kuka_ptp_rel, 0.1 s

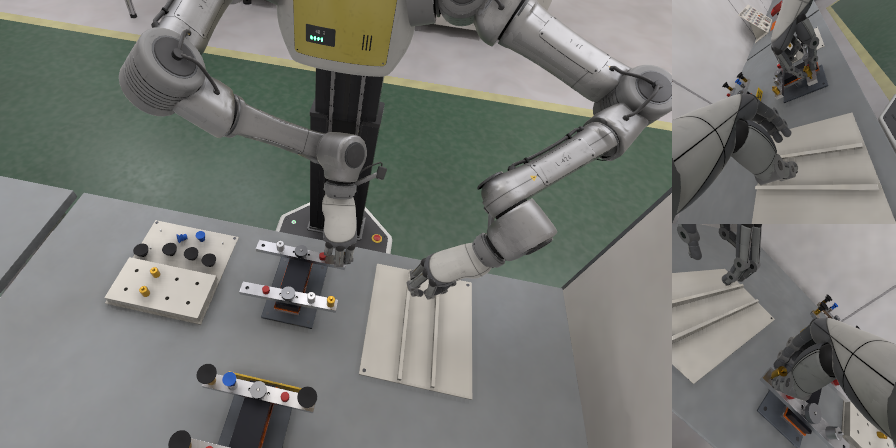R joints 87 18 -115 116 31 -74 127, 496 94 115, 0 -4 -100, 98 20 -1, 10, tips 16 36 134, 26 62 135, 7 61 136, -11 47 60. L joints 36 74 -54 117 87 -43 -26, 540 296 134, 0 0 -100, -37 93 0, 40, tips 14 -23 134, 26 -79 135, 7 -79 135, -11 -43 71. Torso joints 886. Base. Camera 968 138 860, -59 -8 -80, -20 98 5

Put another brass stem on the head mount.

R: PTP_REL {A1 0.27, A2 -0.20, A3 -0.49, A4 -0.10, A5 -0.05, A6 0.34, A7 0.49}
R: GRIP(0.0)
L: PTP_REL {A1 0.07, A2 0.10, A3 0.06, A4 0.09, A5 0.12, A6 -0.07, A7 0.03}
SET_torso({t1 -1.3})
